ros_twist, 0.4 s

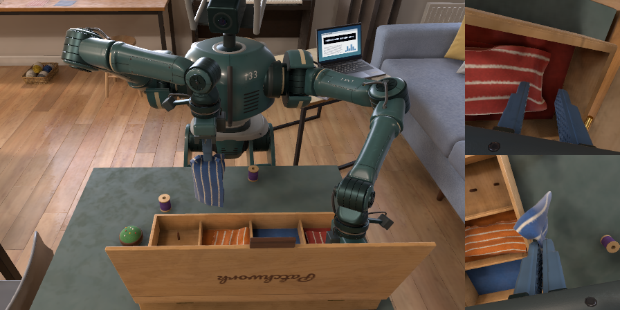R 388 -57 218, 0 0 -100, -100 0 0, 4. L 619 249 46, 29 0 -96, 96 0 29, 31. Base. Camera 1060 -9 746, -79 1 -62, 2 100 0

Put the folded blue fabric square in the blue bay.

right_twist: {linear: {x: 0.000, y: 0.000, z: 0.000}, angular: {x: 0.00, y: 0.00, z: 0.00}}
right_gripper: {position: 0.001}
left_twist: {linear: {x: -0.040, y: 0.009, z: 0.093}, angular: {x: 0.00, y: 0.04, z: 0.00}}
left_gripper: {position: 0.034}
cmd_vel: {linear: {x: 0.000, y: 0.000}, angular: {z: 0.000}}
